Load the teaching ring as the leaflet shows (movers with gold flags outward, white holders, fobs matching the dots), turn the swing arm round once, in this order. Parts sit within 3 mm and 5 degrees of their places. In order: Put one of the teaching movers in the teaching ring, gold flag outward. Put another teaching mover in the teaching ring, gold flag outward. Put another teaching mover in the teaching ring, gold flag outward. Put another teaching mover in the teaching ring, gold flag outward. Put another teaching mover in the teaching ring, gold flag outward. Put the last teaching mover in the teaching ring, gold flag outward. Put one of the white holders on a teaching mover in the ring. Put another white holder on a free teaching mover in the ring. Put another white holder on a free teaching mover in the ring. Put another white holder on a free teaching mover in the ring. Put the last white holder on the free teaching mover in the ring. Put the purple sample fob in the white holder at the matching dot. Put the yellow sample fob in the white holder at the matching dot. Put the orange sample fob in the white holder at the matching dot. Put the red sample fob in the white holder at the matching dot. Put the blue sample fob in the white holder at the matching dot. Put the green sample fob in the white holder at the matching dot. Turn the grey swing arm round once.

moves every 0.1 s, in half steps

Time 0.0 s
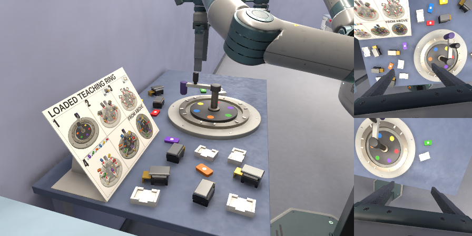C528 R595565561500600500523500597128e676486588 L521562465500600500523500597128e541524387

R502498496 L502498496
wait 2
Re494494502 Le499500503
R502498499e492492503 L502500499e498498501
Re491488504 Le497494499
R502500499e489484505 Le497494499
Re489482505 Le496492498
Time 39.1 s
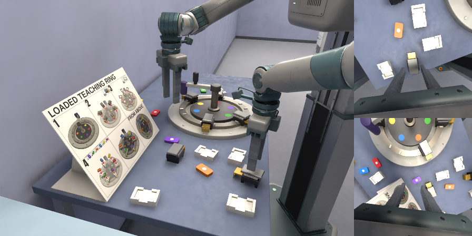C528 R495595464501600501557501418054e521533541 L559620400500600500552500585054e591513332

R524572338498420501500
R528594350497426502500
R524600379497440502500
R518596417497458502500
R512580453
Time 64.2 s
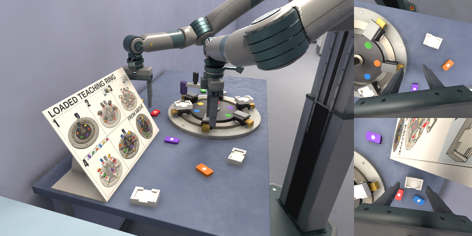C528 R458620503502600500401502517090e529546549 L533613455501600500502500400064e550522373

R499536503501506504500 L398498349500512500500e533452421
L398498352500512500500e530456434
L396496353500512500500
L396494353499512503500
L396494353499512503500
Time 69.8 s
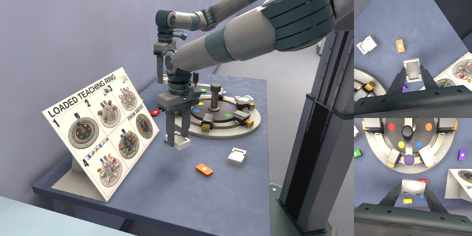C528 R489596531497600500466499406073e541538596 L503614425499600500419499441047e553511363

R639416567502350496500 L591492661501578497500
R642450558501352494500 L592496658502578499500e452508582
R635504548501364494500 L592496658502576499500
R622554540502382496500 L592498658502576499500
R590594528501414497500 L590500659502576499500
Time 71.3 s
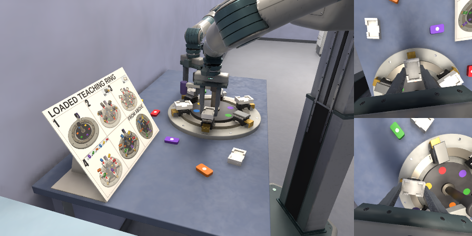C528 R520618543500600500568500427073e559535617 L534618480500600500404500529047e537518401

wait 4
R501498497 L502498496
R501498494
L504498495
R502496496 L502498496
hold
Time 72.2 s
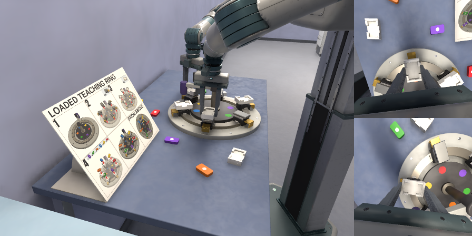C528 R519618543500600500568500427073e559535617 L534618479500600500404500529047e537518401

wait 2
R502502499 L501502497
R502506499 L499508496
R501512497 L501512497498502501500e499502506
R501514497 L502516499e498504508
R501514497 L502514499
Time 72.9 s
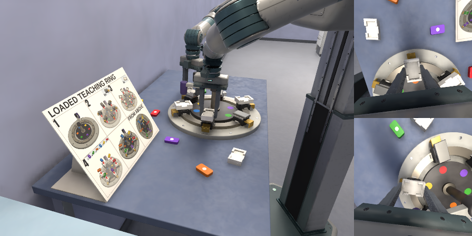C528 R519619543500600500568500427073e559536616 L534620479500600500404500529047e537519401

R502512499501498502500 L502512499501500502500
R502508499 L502508499
hold
hold
hold
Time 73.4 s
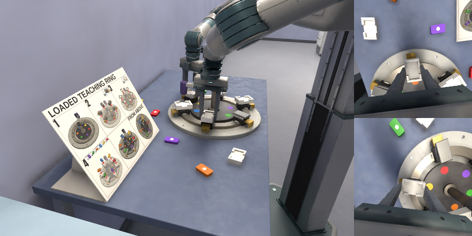C528 R519621543500600500569500427073e559537616 L533622479499600500404499529047e538520401

R502500499500500500514 L503500498500500500514
R502500499500500500513 L503500498500500500513
hold
hold
R504488499 L503490498
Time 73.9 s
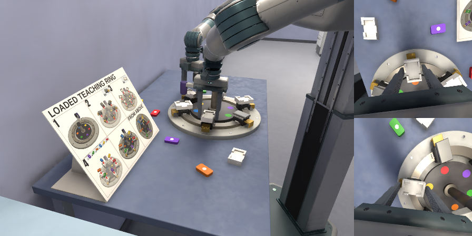C528 R519622543500600500569500427086e559537616 L533622479500600500404500529061e538520401

R508474502 L504474499
R518456512500492500500 L508456487500502500500
R535442529500480500500 L518440463
R561440553500462500488 L530442431500506500500
R589452580500444500500 L547456399500508500500
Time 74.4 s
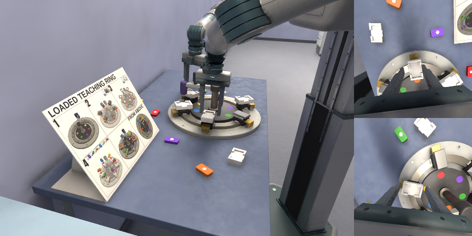C528 R523614547499600500575500434074e561531621 L535614474499600500405499531060e537515396

R612468600502428499490 L560476379500512500504e532466388
R624482614502420499500 L564494366499512498500
R625492618502416499500 L563504362499512498500
R625500618499416498500 L560510362499512498500
R620516611499418498500 L558522365499512498500
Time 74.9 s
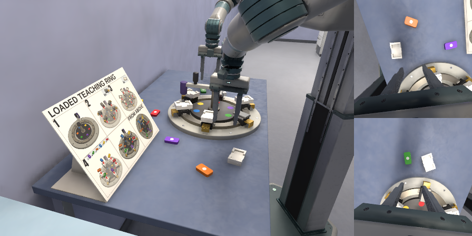C528 R546610568499600500598501481064e578510639 L546612449499600500408499538064e546510372

R612540603499422498500 L558540373500512500500e572498397
R591560583499434498500 L551556394500510500500
R566572561502454499500 L538566425500508500500
R540568538502472499500 L521562456
R521554520 L510552479
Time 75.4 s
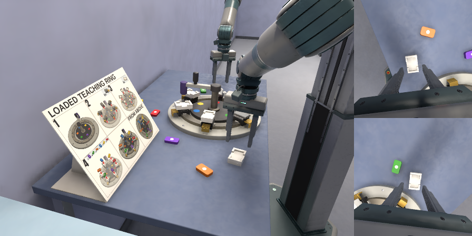C528 R563621584500600500598500522064e588500645 L555622430500600500410500544064e558512357

R508536509 L504534492
hold
R503506501
L503500498500500500500
hold
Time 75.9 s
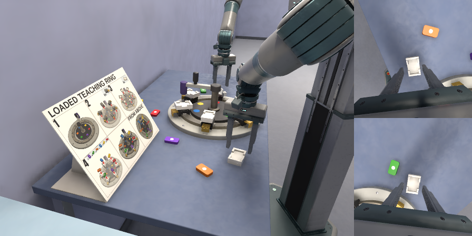C528 R563626585500600500597500524064e588503644 L555627429500600500410500545064e559515357

hold
hold
hold
R503510498 L502510499
R503524498 L502524499
R504538499 L502538499
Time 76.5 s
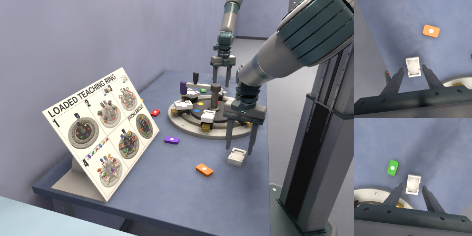C528 R563628585500600500597500524064e587504644 L555629429500600500410500545064e559516357

R503546498 L500546500
R502542499 L500544500
R502534499 L500536500
R503522501 L502522499e497510509
L503512498
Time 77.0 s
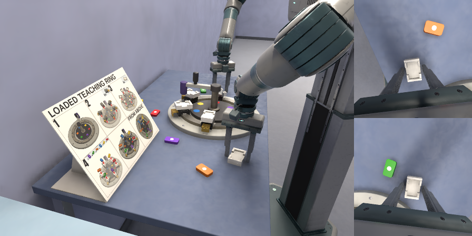C528 R563635585500600500597500524064e587510642 L555636429500600500410500545064e560521360

L502504496
hold
hold
R502498499500500500475 L501498497500500500475
hold
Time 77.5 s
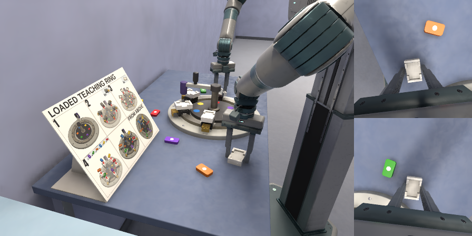C528 R564636585500600500597500524047e587510642 L555637429500600500411500545047e559521360

hold
hold
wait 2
R501478497 L506486508500494500500
R499454496 L509470523500486500500
R498422487500504500500 L516446559500464500500
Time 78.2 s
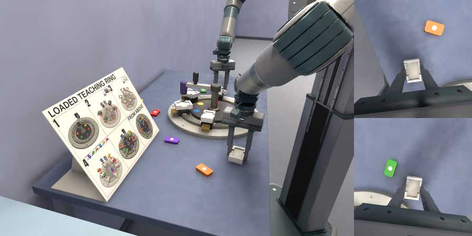C528 R563632585500600500597500524047e587508643 L555634431500600500409500541047e559521360

R494400470500512500500 L524424595500444500500
R487394431498528501500 L529408630500424500500e466536570
R482400393500546500500 L534398652501412502500e458546594
R473428358500560500500e443580459 L539398660500404500500e457556617
R468456345500568500500 L545406661500402500500e463566633
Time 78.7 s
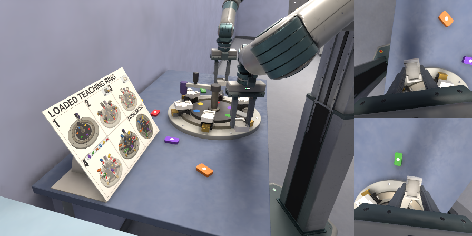C528 R560615568500600500600500498047e584507642 L561616458500600500401500487047e553528373

R469480359500562500500 L547432660500402500500e476580648
R477496385500550500500 L546462655501406502500e492590651
R486508427500532500500 L540496633501418502500e510588634
R496518462 L534520603501436502500
R501522484 L524534563501460502500
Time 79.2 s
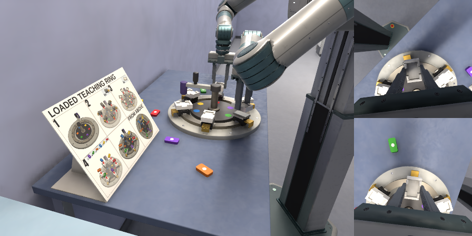C528 R555615551500600500596500471047e574526631 L569612484500600499423500436047e552544400

R503520493 L513536533
R504512495 L506530513
L504522502
L503514501
L502506499
